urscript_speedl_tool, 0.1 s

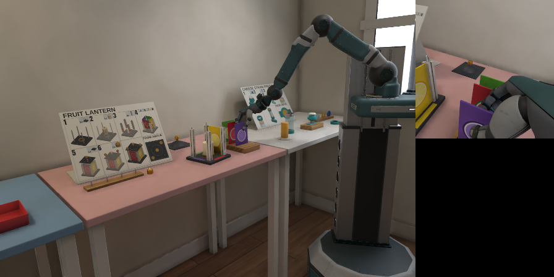R 152 325 1525, -40 85 -34, -66 -1 75, 20, tips 15 29 125, 21 65 126, 4 61 125. Base. Camera 437, -1 24 97, 100 4 0

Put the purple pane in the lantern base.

speedl(in_tool([0.000, 0.000, 0.000, 0.00, 0.00, 0.00]), a=5)
rq_move(227)
set_thumb([0.000, 0.029, 0.000])
set_index([0.000, -0.030, 0.000])
set_middle([0.003, -0.037, 0.001])
set_base([0.000, 0.000, 0.00])
